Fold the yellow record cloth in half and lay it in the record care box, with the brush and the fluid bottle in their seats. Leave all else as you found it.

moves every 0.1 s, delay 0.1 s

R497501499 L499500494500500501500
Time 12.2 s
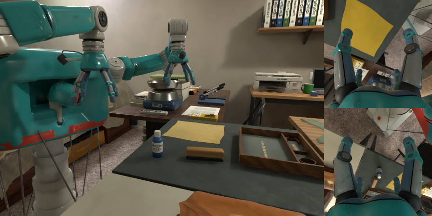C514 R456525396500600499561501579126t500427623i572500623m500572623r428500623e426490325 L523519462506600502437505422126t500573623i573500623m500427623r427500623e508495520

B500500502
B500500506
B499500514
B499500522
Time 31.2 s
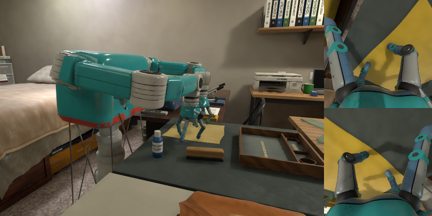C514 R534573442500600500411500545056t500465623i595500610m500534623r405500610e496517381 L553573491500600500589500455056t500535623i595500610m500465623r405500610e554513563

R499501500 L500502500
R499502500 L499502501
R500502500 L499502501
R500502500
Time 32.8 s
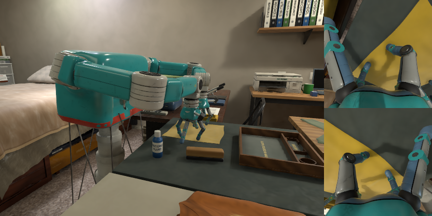C514 R534574442500600500411500545054t500467624i595500610m500534623r406500610e495518381 L553574491500600500589500455052t500532623i596500609m500466623r406500610e554513562

R499501500t500501500m500499500 Lt500494500m500506500
R500501500t500505499i501500499m500495499r499500499 Lt500493500m500503500
Rt500509498i499500501m500490497r501500501 Lt500493499m500501499
Rt500510497i496500504m500487496r504500503 Lt500497499m500502499
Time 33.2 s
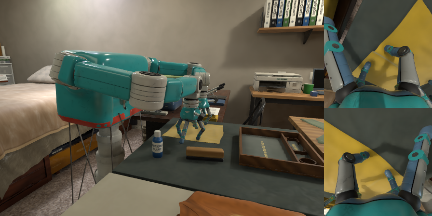C514 R534574442500600500411500545053t500467623i594500610m500533623r406500611e495518381 L553574491500600500589500455048t500528624i596500608m500466624r406500611e554513562

Rt500508498i494500505m500488497r506500504 L499501501t500494498i499500501m500508498r498500498
R499500500t500507499i494500505m500492498r506500504 Lt500492497i496500504m500514497r501500500
R499500501t500506499i495500504m500495499r506500504 L499501501t500490496i495500504m500516496r504500503
Rt500505499m500496499r506500504 Li495500504r505500504
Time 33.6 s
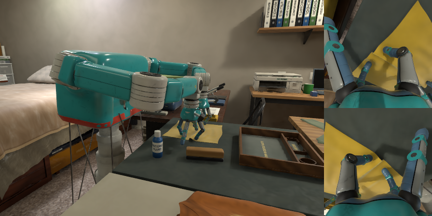C514 R534575442500600500411500545032t500476621i589500615m500521620r412500615e495518381 L554574490500600500589500455038t500523623i595500609m500471622r407500611e554513563

R499499500500500500500t500495502i509500493m500503504r490500493 L499498500t500494498i495500504m500508498r504500503
R499498500m500503504 Lt500496499i495500504m500505499r502500502
Rm500502503 Lt500497500i494500504r502500501
Rm500499502 Lt500497500i494500504m500503500
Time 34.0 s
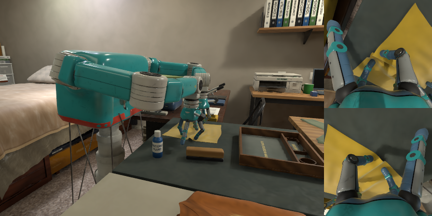C514 R534574442500600500411501545031t500476622i592500613m500520621r407500612e495518381 L554575491500600500589500455018t500514619i589500614m500483619r414500617e554513562

Rt500497501m500498501 Li494500504m500503500r501500501
Rt500495501m500512501 Lt500497500i494500503m500503500r503500502
R500498500t500492501i502500498m500519501 Lt500497500m500503500
R499496501t500491501m500521500 Lt500497500m500503500r501500501
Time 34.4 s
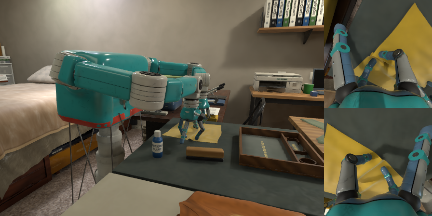C514 R534574442500600500411500545033t500473622i595500610m500519622r406500610e495518381 L554575490500600500589500455012t500511620i582500619m500486619r416500618e554513562

R497496502t500492501m500518500 Lt500497499i496500502m500503499
R497497502t500498500m500507500r498500498 Lt500497500i496500502m500503499
R497499501t500501500m500498501 Lm500503499r499500499
R498500501t500502500m500494501 Lt500498500
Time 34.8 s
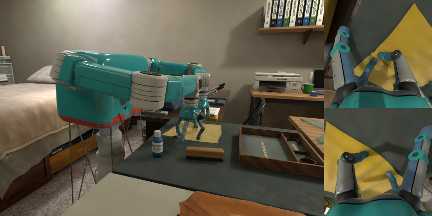C514 R534573442500600500411500545062t500464623i594500610m500540623r405500610e496517381 L554574490500600500589500455005t500507619i577500621m500489619r417500619e554513562

Rt500502500 Lt500498500m500503500
Lr502500501
Lt500498500r503500502
Lt500497499m500503499r504500502
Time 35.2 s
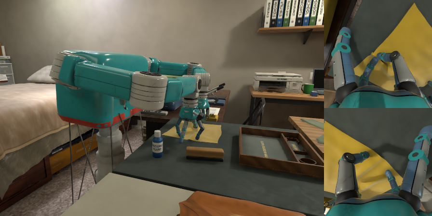C514 R533574442500600500411500545055t500466623i594500610m500535624r406500610e495518381 L554574490500600500589500455000t500505619i576500622m500492618r417500618e554513562

Rm500498499
R499500500 Lm500503499
R499502500 Lr502500501
R499503500 Lr502500501
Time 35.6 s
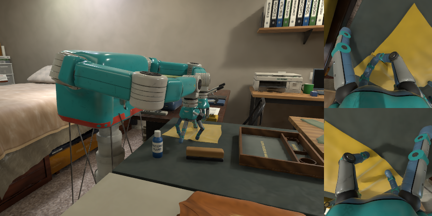C514 R533574442500600500411500545053t500466623i594500610m500533623r406500610e495518381 L554574490500600500589500455000t500503619i576500622m500493618r421500620e554513562

R499504500 Lt500498499
Rm500500501 Lm500503499r502500501
R499503500
hold
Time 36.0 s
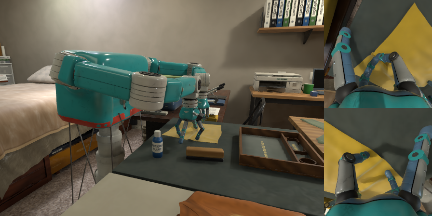C514 R533574442501600500411501545054t500466623i594500610m500533622r406500610e495518381 L554574490500600500589500455000t500503619i576500622m500494618r422500621e554513562

R499502500 Lt500498500
hold
Rt500501500 Lt500497499
Lm500503499
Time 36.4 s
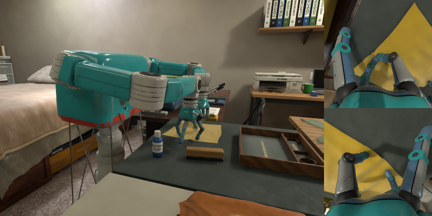C514 R533574442500600500411500545054t500466623i594500610m500533623r406500610e495518381 L554574490500600500589500455000t500503620i576500622m500494619r423500622e554513562

hold
Rt500503500m500498501 Lm500504498
Rt500505500m500496501 Lt500496499
hold
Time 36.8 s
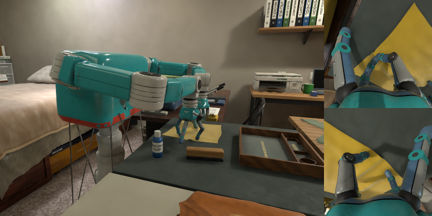C514 R533574442500600500411500545054t500466623i594500610m500533623r406500610e495518381 L554574490500600500589500455000t500503620i576500622m500493619r423500622e554513562

Rt500506500m500495500 Lt500496498
R499502500t500506500m500495500 Lm500505498
Rt500504499m500496499
Rt500513495i499500500m500482494r500500499 Lt500496498m500506497
